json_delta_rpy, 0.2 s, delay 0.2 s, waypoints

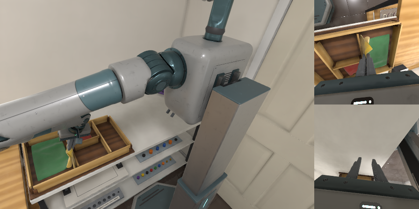R 395 -239 76, 0 57 -82, -100 2 1, 40. L 375 469 134, 31 19 -93, 1 98 20, 3. Base. Camera -319 550 855, 62 -56 -56, -60 -79 12

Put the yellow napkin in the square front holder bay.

{"right": {"position": {"x": 0.0, "y": -0.4, "z": -0.1}, "rotation": {"roll": -0.3, "pitch": -0.2, "yaw": 0.0}}, "left": {"position": {"x": 0.2, "y": -30.1, "z": -8.7}, "rotation": {"roll": 0.6, "pitch": 0.0, "yaw": 0.0}}, "base": {"forward": 0.0, "left": -0.2, "turn_left": 0.0}}
